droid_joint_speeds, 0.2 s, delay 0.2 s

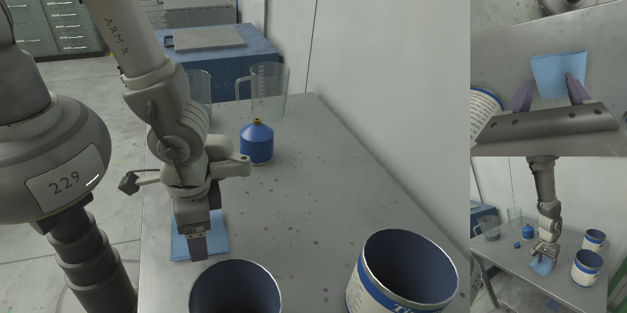R joints 5 49 12 118 -27 17 -15, 437 45 29, -2 2 -100, -70 71 3, 65. Torso joints 270. Camera 688 -191 465, -45 65 -61, 83 55 -3

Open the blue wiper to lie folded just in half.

[-0.03, 0.06, -0.03, -0.02, -0.01, -0.05, 0.02, 0.31, 0.000]
